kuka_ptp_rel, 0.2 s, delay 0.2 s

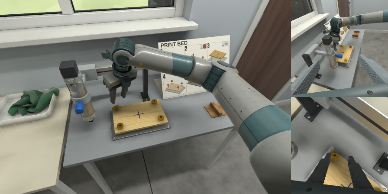R joints 76 22 -71 104 -110 93 48, 626 -10 106, 22 17 -96, 49 -87 -4, 48. L joints 23 66 30 130 -55 83 -10, 402 311 391, 37 -82 -44, -91 -41 0, 110. Torso joints 604. Base. Head -14 44. Camera 134 -18 573, 70 -17 -70, -24 -97 0

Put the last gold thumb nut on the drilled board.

R: PTP_REL {A1 -0.01, A2 0.05, A3 0.01, A4 0.06, A5 0.01, A6 -0.01, A7 0.01}
L: PTP_REL {A1 0.04, A2 0.05, A3 -0.05, A4 0.06, A5 0.00, A6 -0.06, A7 0.05}
